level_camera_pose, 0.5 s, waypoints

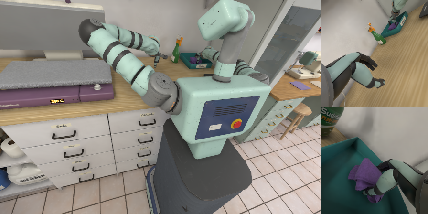R 391 516 1255, -3 95 31, -10 -31 95, 51, tips 13 8 106, 18 72 107, 4 70 106. L 24 405 866, 4 98 21, -16 21 -96, 38, tips 13 -14 104, 18 -64 105, 3 -65 106. Base. Camera 1133, 8 66 75, 99 -13 0
R598629564497595531490469595051t500500500i500500500m500500500 L506601466504598521484521404038t500500500i500500500m500500500 B500500500

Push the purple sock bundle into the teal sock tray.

R598628564497595531490469595070t500490499i500508499m500510499 L506601467504598521483521404038
